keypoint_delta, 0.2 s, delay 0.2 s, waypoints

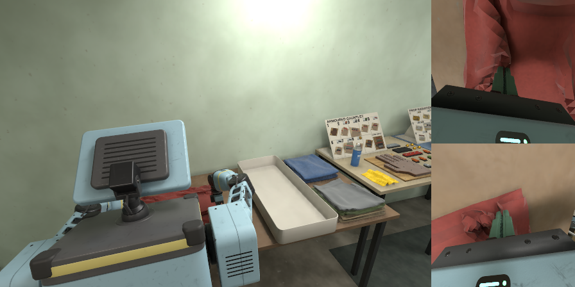R -54 872 968, 5 96 -28, 17 -29 -94, 3. L -518 873 894, 6 96 -29, -18 29 94, 3. Base. Camera 906, -4 40 92, 100 9 0

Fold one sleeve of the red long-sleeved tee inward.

R500500502498503511502496489 L500500502498503511502496490 B500500500
